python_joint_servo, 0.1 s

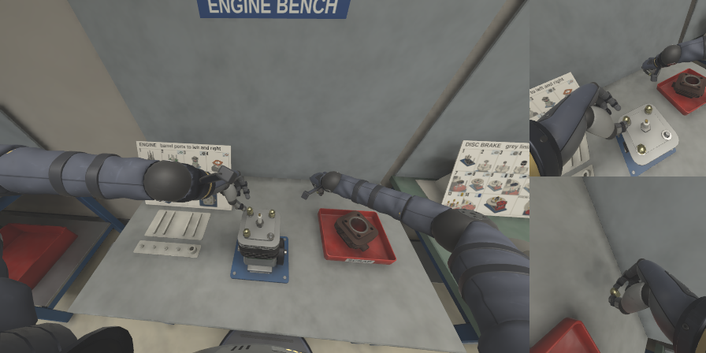R joints 65 32 -90 73 33 -47 35, 671 -199 77, 14 -32 -94, 91 41 -1, 5, tips 15 32 124, 16 60 126, 6 44 68, -10 41 60, -22 40 55. L joints 104 56 -108 140 52 -55 100, 418 86 312, -5 -40 -91, -99 11 0, 13, tips 15 -27 125, 15 -67 126, 7 -43 74, -10 -40 66, -22 -39 60. Torso joints 756. Base. Head 5 46. Camera 131 6 709, 70 6 -72, 8 -100 0
right.servo_j([1.130, 0.556, -1.574, 1.281, 0.574, -0.821, 0.612])
right.gripper.move(0.005)
right.move_thumb(0.015, 0.032, 0.124)
right.move_index(0.016, 0.060, 0.126)
right.move_middle(0.006, 0.044, 0.068)
right.move_ring(-0.010, 0.041, 0.060)
right.move_little(-0.022, 0.040, 0.055)
left.servo_j([1.814, 0.986, -1.888, 2.444, 0.902, -0.951, 1.740])
left.gripper.move(0.013)
left.move_thumb(0.015, -0.027, 0.125)
left.move_index(0.015, -0.067, 0.126)
left.move_middle(0.007, -0.043, 0.074)
left.move_ring(-0.010, -0.040, 0.066)
left.move_little(-0.022, -0.039, 0.060)
torso.move(0.756)
base.move(0.000, 0.000, 0.000)
head.move(0.083, 0.798)

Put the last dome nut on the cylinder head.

right.servo_j([1.156, 0.648, -1.532, 1.461, 0.718, -0.859, 0.607])
right.gripper.move(0.000)
right.move_thumb(0.016, 0.038, 0.123)
right.move_index(0.016, 0.055, 0.125)
right.move_little(-0.021, 0.040, 0.055)
left.servo_j([1.813, 0.986, -1.888, 2.444, 0.900, -0.952, 1.740])
left.move_index(0.015, -0.066, 0.126)
left.move_little(-0.021, -0.039, 0.059)
